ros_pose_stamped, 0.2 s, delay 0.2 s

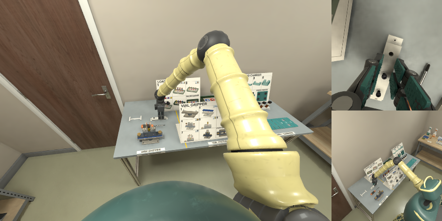R 814 -148 37, 0 0 -100, -99 11 0, 24. Camera 131 -21 751, 71 -18 -68, -24 -97 0
pose: {position: {x: 0.8135, y: -0.1482, z: 0.0371}, orientation: {x: -0.666, y: 0.746, z: -0.001, w: 0.002}}
gripper: {position: 0.0240}

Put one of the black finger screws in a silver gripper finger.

pose: {position: {x: 0.8137, y: -0.1487, z: 0.0363}, orientation: {x: -0.666, y: 0.746, z: -0.002, w: 0.002}}
gripper: {position: 0.0200}
